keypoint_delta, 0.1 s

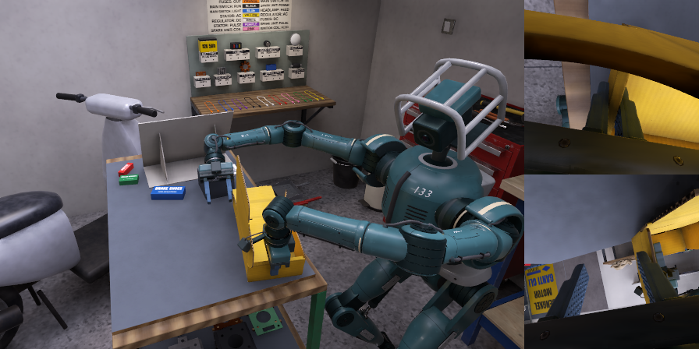R -132 643 990, 17 53 -83, 98 -2 18, 56. L 35 692 730, -4 98 17, -19 -18 97, 8. Base. Camera 1596, 0 49 87, 100 -1 0

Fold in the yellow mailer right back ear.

R522503494501498500500498500 L499507500501501494499499503
